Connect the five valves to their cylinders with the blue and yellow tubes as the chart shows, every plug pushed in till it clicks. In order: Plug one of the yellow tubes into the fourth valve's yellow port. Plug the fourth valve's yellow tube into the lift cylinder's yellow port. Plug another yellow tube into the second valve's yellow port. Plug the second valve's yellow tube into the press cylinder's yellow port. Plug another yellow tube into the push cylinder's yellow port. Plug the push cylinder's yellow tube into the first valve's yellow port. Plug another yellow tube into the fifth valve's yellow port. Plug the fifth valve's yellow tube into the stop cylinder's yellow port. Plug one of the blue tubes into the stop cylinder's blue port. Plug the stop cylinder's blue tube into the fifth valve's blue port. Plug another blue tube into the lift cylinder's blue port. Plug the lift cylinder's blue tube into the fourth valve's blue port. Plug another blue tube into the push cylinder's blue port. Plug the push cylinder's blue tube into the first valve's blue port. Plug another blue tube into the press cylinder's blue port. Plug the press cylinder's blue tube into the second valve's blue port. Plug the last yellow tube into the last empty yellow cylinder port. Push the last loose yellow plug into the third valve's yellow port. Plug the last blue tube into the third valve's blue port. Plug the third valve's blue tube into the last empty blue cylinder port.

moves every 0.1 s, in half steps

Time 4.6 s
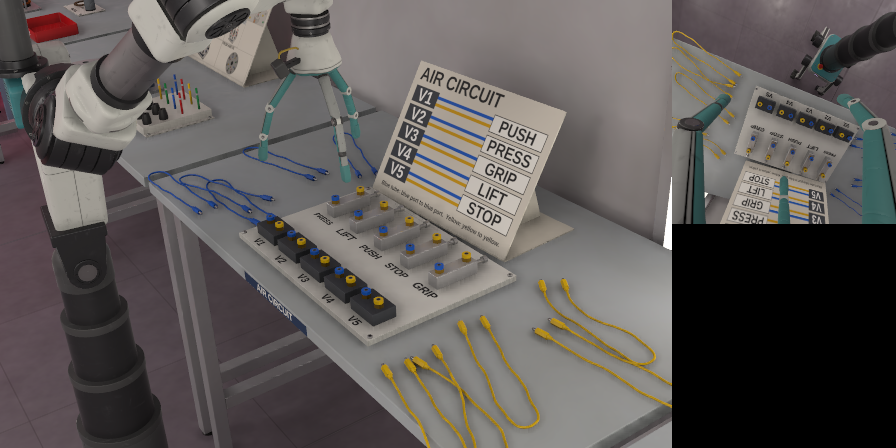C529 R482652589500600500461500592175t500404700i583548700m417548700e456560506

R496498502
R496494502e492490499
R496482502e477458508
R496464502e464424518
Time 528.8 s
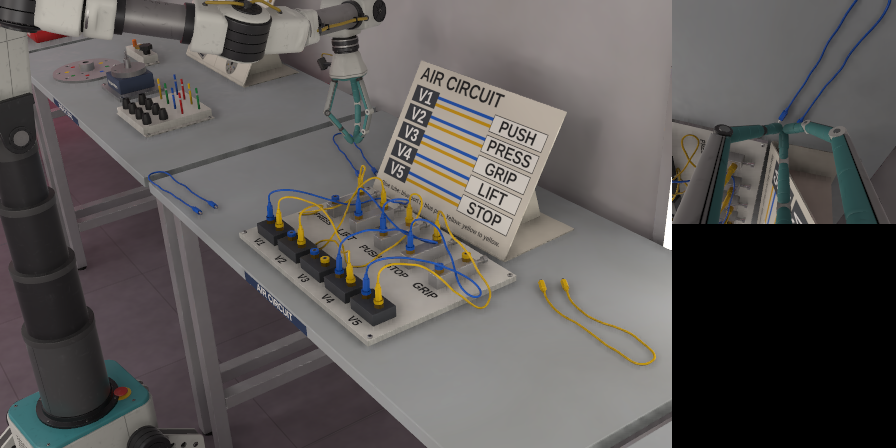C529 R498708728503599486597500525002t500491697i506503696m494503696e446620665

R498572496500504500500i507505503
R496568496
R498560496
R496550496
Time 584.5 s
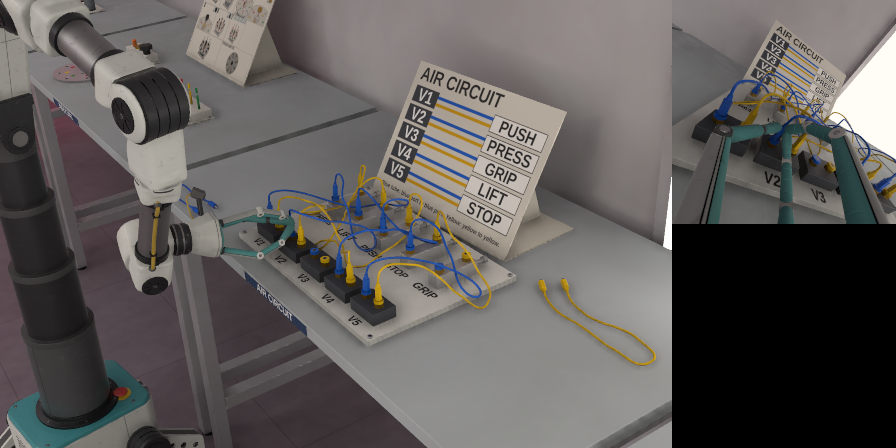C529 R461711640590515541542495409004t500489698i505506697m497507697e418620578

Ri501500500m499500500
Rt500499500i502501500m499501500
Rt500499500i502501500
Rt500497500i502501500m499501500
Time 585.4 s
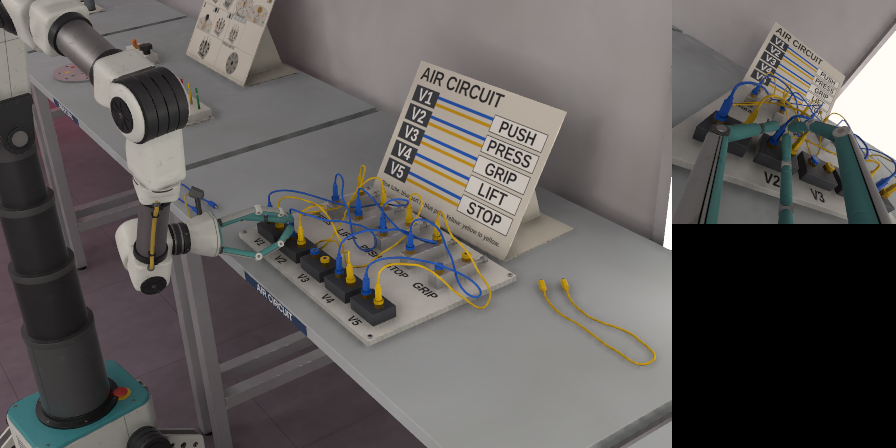C529 R460710640590514541542496409015t500485698i511508698m491509697e418620578

R450456480i504501501m494500502
R450432480t500498501
R460412483i502500501
R471410489m499500500
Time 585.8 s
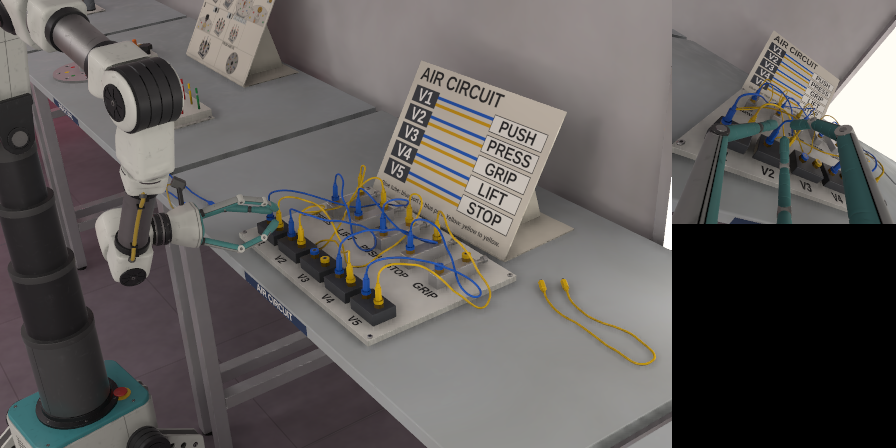C529 R453701637590515541542496409022t500482700i515509699m486509699e417613575

R479416492m499500500
R484428496
R488444497
R490460499
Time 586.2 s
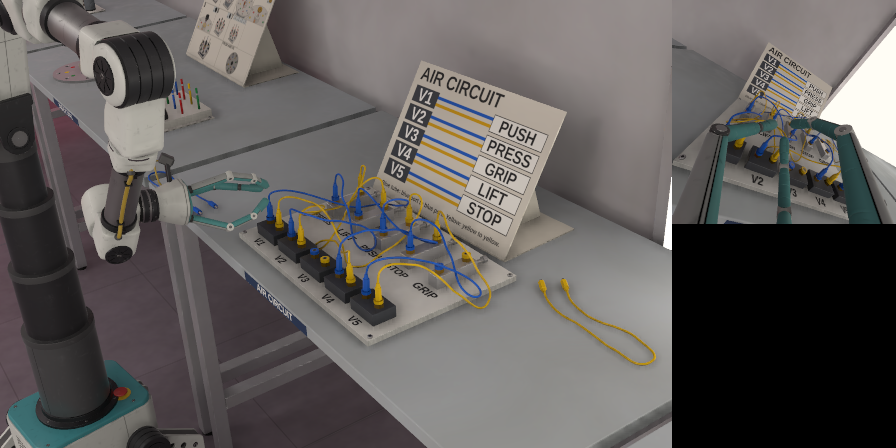C529 R450689636590515540541495409023t500482700i516509700m485509699e416603572

hold
hold
hold
hold
hold
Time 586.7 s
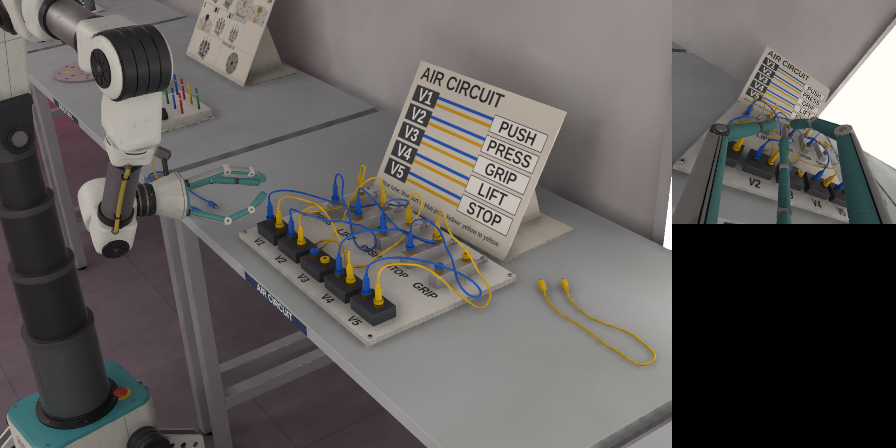C529 R450687635590514541542496409023t500482700i516509700m485509699e416601571

B498497501
B495491504
B492484507
B489478510
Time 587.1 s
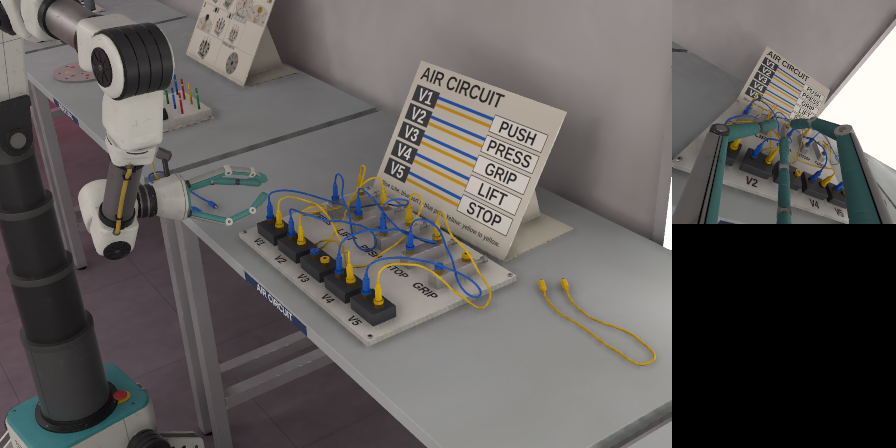C529 R451686633590514542543495410023t500482700i516509700m485509699e418601569

B486471513
B483466515
B480460517
B477456519
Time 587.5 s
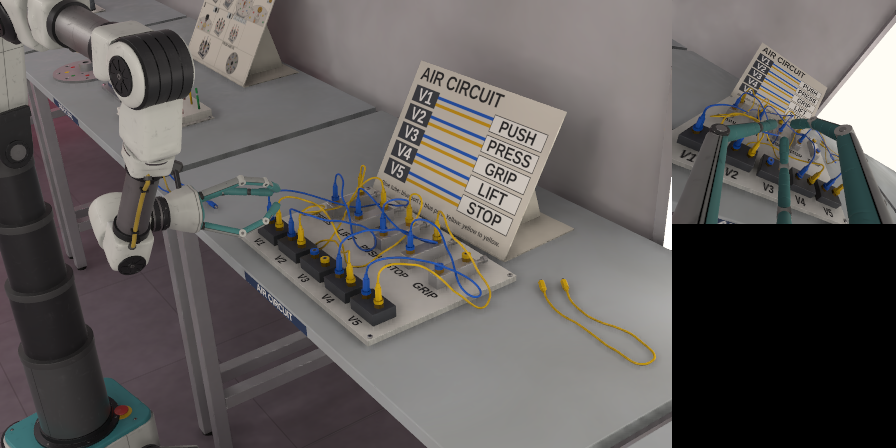C529 R458687622588514546547495412023t500482700i516509700m485509699e426600557

B475451522
B473447524
B471443525
B470441526
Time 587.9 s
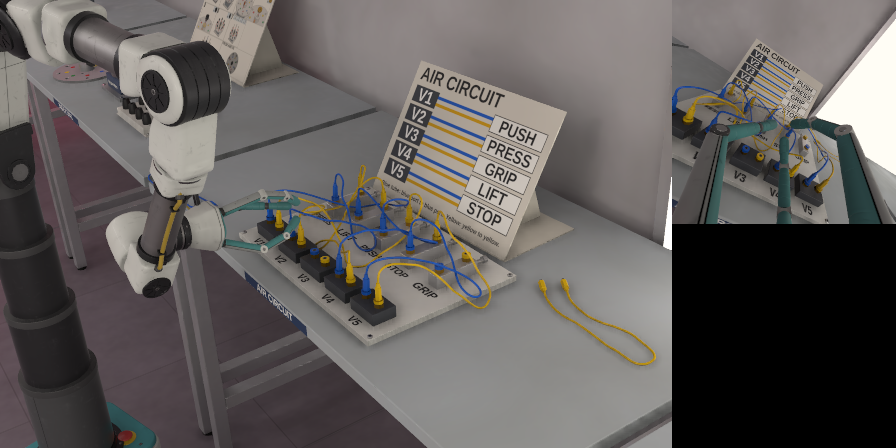C529 R467687606584514552553495415023t500482700i516509700m485509699e440600541

B469438527
B469436528
B468435529
B468435529
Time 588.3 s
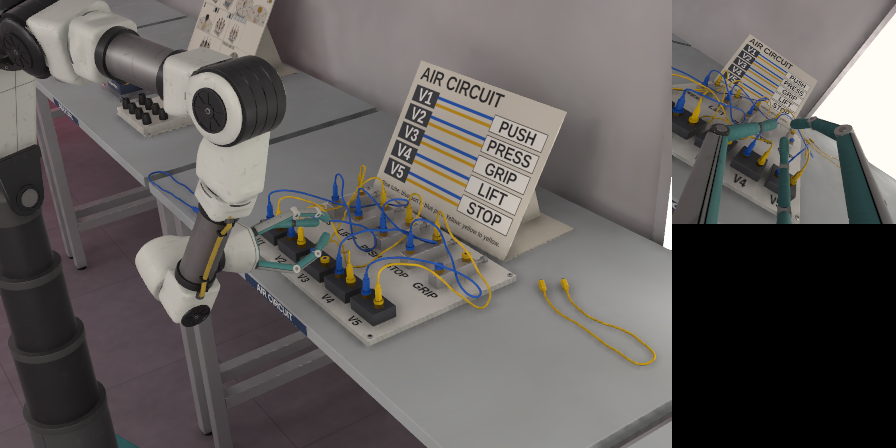C529 R481687589579514559560496420023t500482700i516509700m485509699e459600522

B468436528
B468437527
B469439527
B471441526
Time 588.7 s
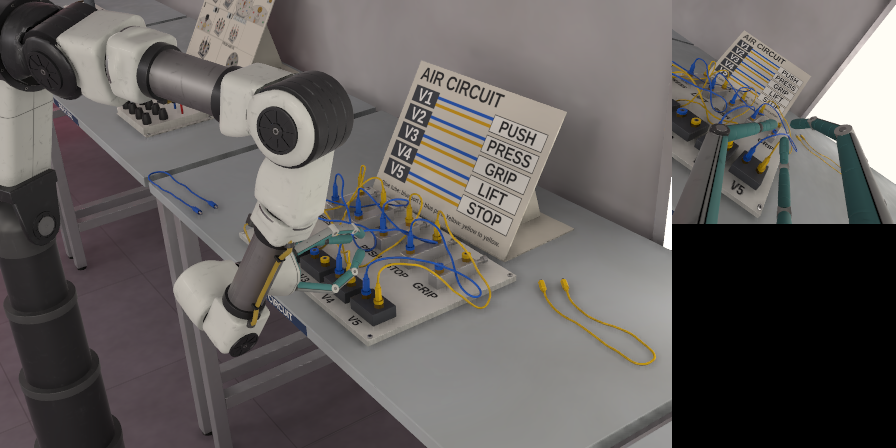C529 R495687573574514566567496426023t500482700i516509700m485509699e479601504

B472444525
B474447523
B476452521
B478457519
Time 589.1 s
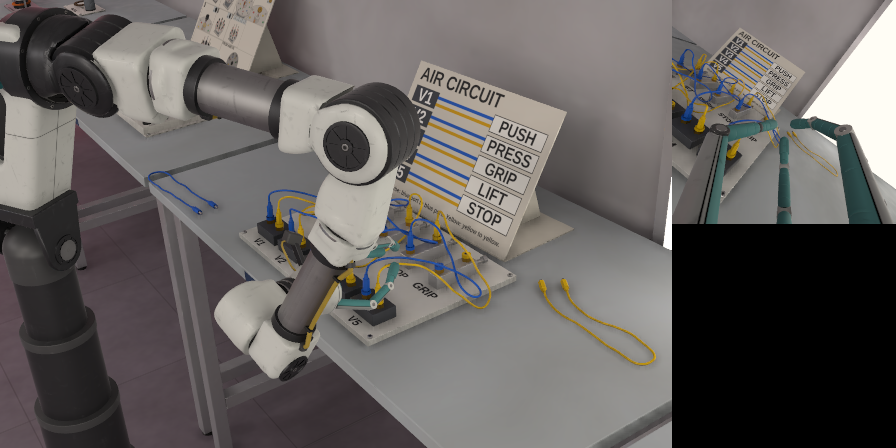C529 R508687562570514570571496430023t500482700i516509700m485509699e497601491

B480462517
B483468514
B487474512
B490480509
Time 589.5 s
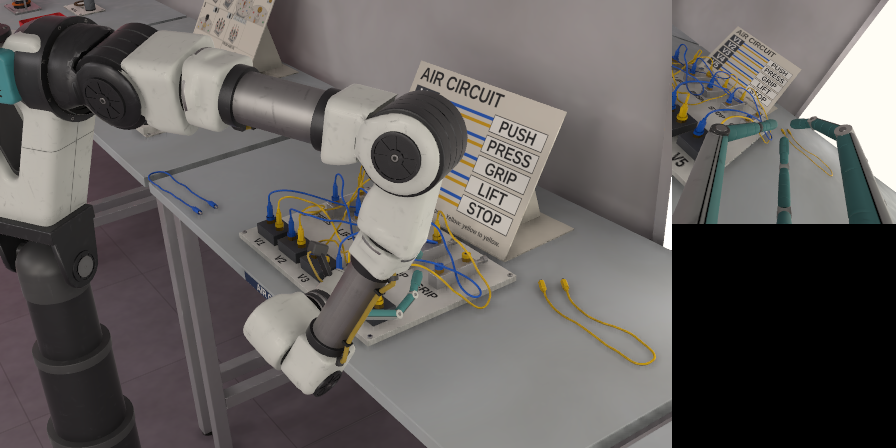C529 R515687555567514573574496433023t500482700i516509700m485509699e509601484

B493486506
B496492503
hold
hold
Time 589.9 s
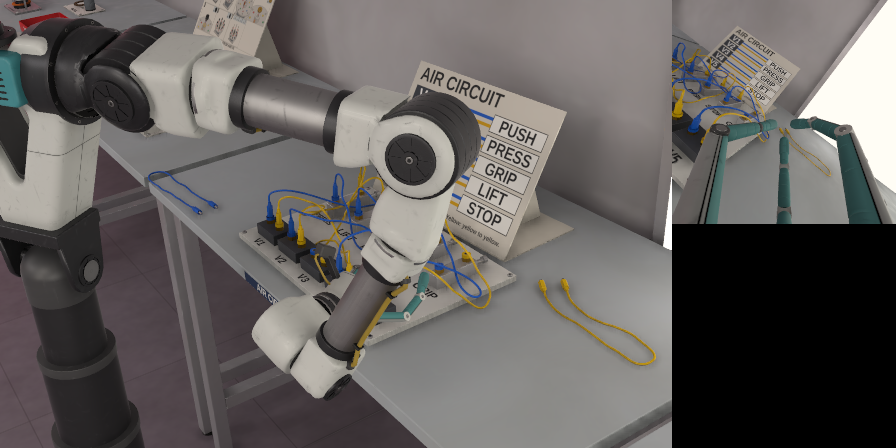C529 R517687554566514574575496434023t500482700i516509700m485509699e512601481

hold
hold
hold
hold
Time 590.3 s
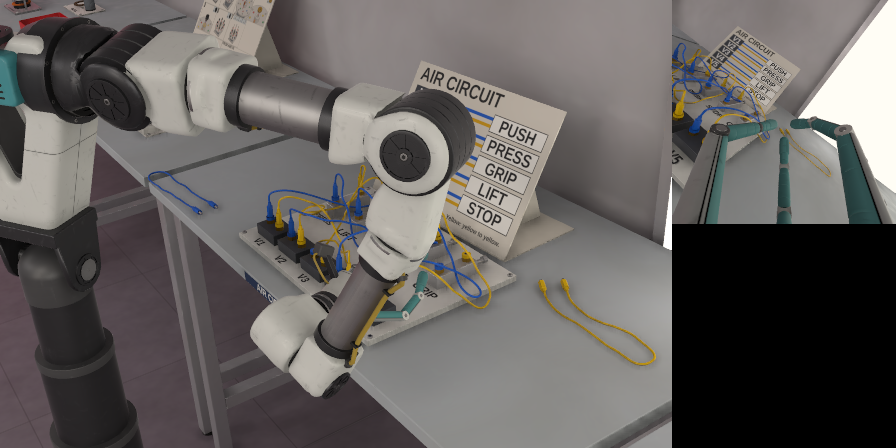C529 R517686554566514574575495434023t500482700i516509700m485509699e512601481

R506498505500506502500
R511496511500512504500
R518494518497522506500
R525492525495530508500
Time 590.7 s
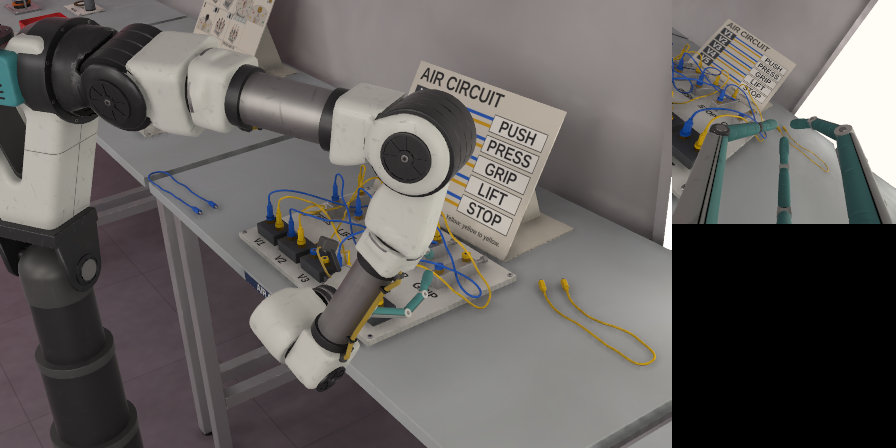C529 R520686555571516568570497428023t500482700i516509700m485509699e512601482

R535492532495538511500
R540492537494544513500
R546492539494546515500
R548490542494546517500
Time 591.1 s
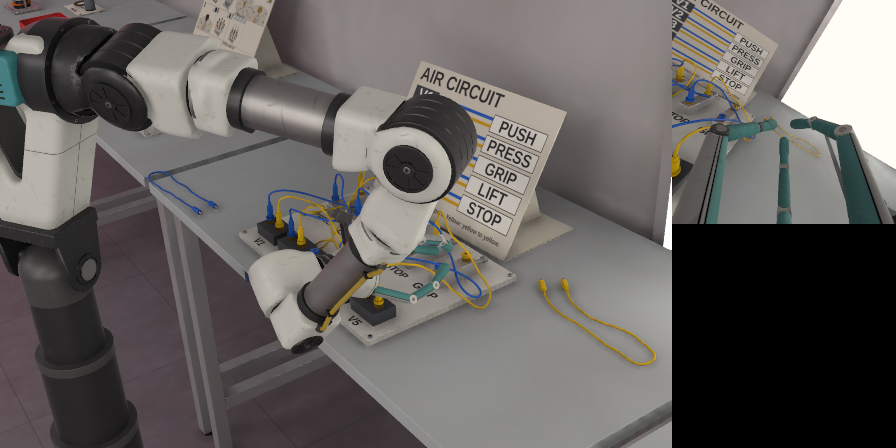C529 R528686560584524549551499414023t500482700i516509700m485509699e513604483

R550490542496546520500
R549490544496546520500
R551492544496546520500
R551492544496546522500
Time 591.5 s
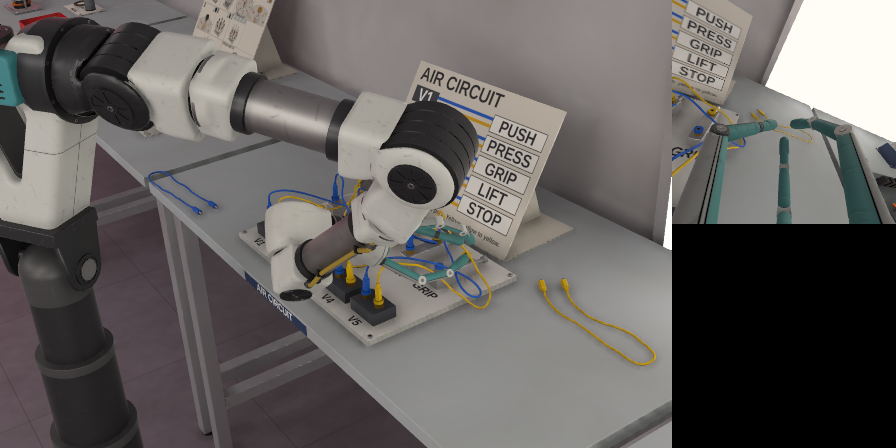C529 R537685565591534525527501404023t500482700i516509700m485509699e514608487

R552492542498546522500
R552492542499544524500
R552492540501544524500
R554492540501544524500
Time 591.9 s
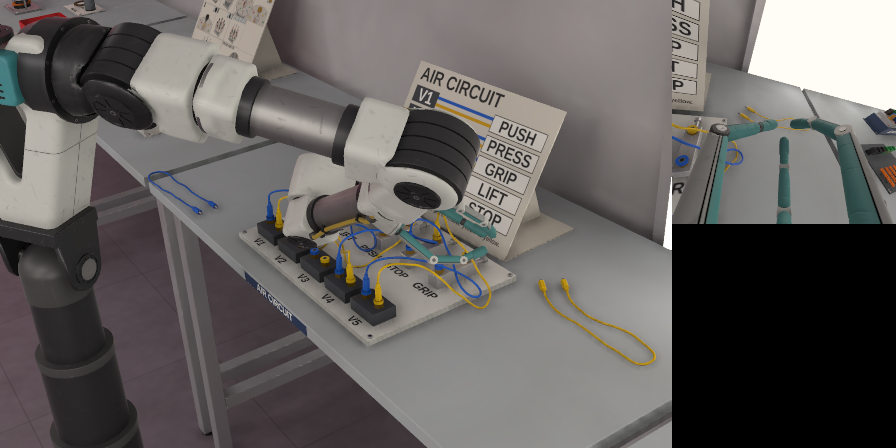C529 R546685570589546502501503400023t500482700i516509700m485509699e515612494

R552494540503544527500
R552494538503542527500
R552494536505542527500
R550496536507542527500
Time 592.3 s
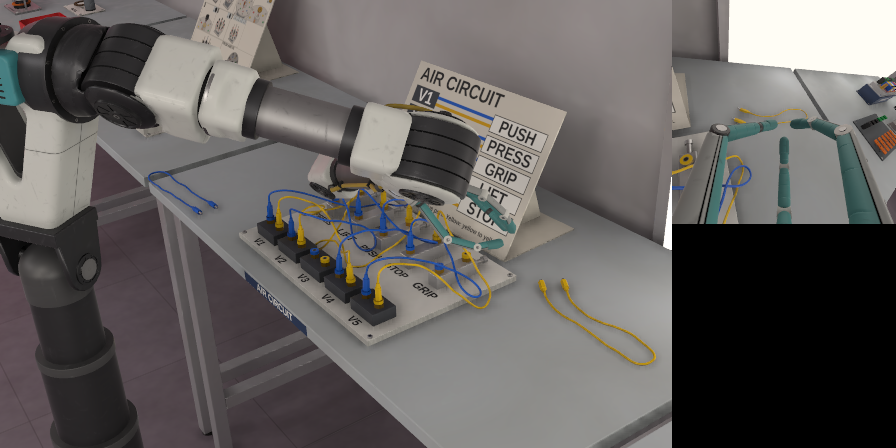C529 R555686575579559483477503403023t500482700i516509700m485509699e517616502

R551496534509542527500
R551498534511542525500
R549498532513540526500e507504549
R547500529515540526500
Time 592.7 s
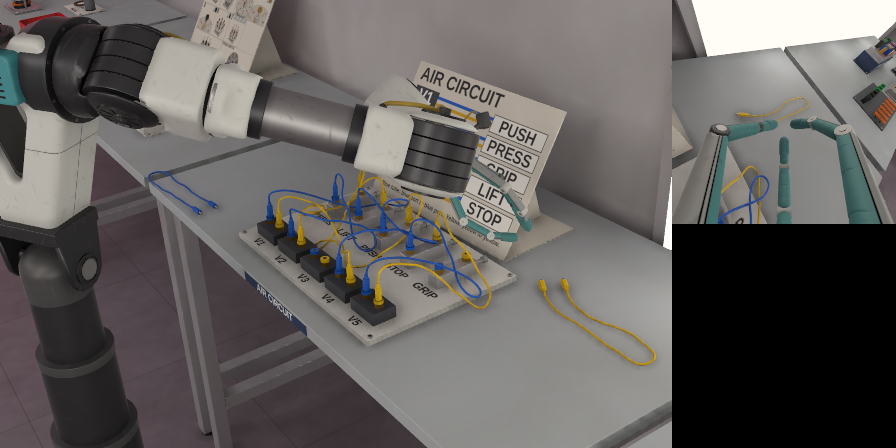C529 R563687580564571469454503411023t500482700i516509700m485509699e518619511

R545500527515540526500
R545502527517540524500
R544504525519540524500
R542504523520540522500
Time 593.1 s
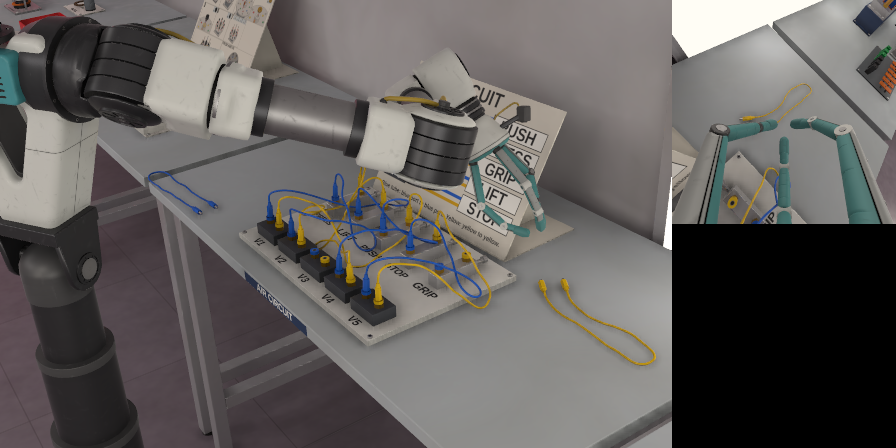C529 R570689584545582464434503425023t500482700i516509700m485509699e519620519

R540504521522538523500
R538506518524538521500
R536508516524538519500
R535510514526538519500
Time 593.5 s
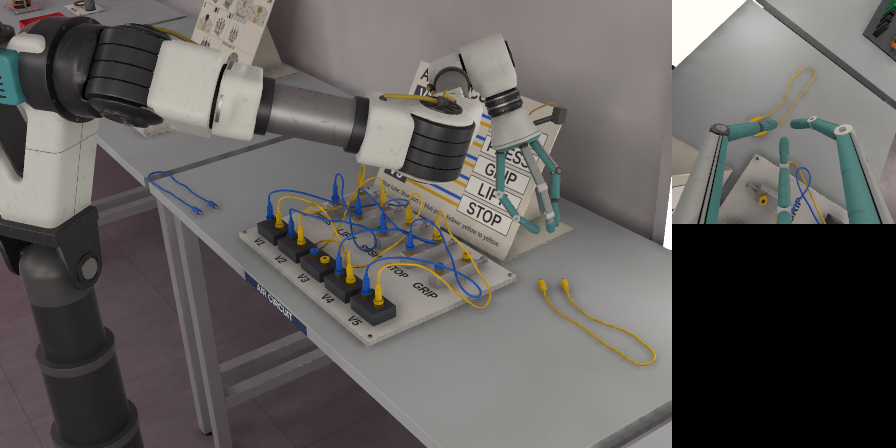C529 R575691587526591467419503442023t500482700i516509700m485509699e519620526

R531512513526538517500
R529512511528538517500
R527512509528538515500
R525514507531538513500
